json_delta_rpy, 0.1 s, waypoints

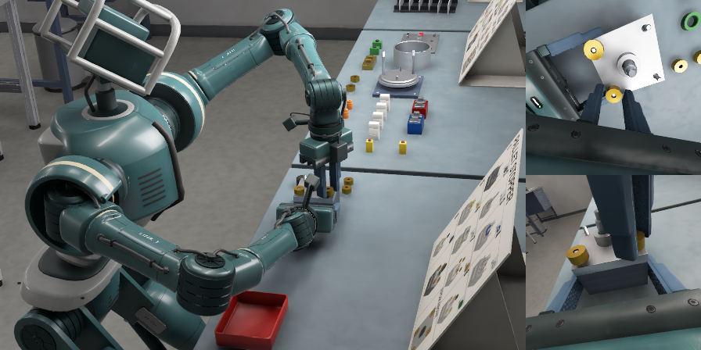R 398 143 26, -4 96 -29, 100 4 0, 84. L 429 143 75, 0 0 -100, 53 85 0, 28. Base. Camera 796 -1417 943, -27 84 -46, 96 27 -7

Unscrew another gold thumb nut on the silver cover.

{"right": {"position": {"x": -0.1, "y": -0.4, "z": 0.2}, "rotation": {"roll": -0.1, "pitch": 0.0, "yaw": 0.0}, "grip": 0.67}, "left": {"rotation": {"roll": -0.1, "pitch": 0.1, "yaw": -41.2}}, "base": {"forward": 0.1, "left": 0.2, "turn_left": 0.0}}
